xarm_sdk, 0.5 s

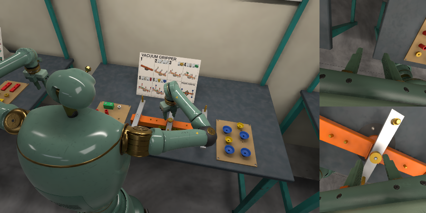R 412 -326 134, 0 0 -100, 59 -81 0, 45. L 390 402 243, 0 0 -100, -1 -100 0, 45. Base. Camera -360 -377 1019, 69 10 -72, 17 -99 3
right.set_servo_cartesian([412.1, -326.0, 134.5, 179.9, 0.0, 36.4])
right.set_gripper_position(348)
left.set_servo_cartesian([390.5, 401.9, 242.7, 179.9, -0.2, -0.7])
left.set_gripper_position(345)
base.move(0.0, 0.0, 0.0)

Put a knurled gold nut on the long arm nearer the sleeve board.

right.set_servo_cartesian([413.3, -244.1, 159.2, 179.8, 0.2, 77.4])
left.set_servo_cartesian([390.7, 402.4, 242.3, 179.9, -0.2, -0.7])
base.move(-0.1, 0.0, 0.0)
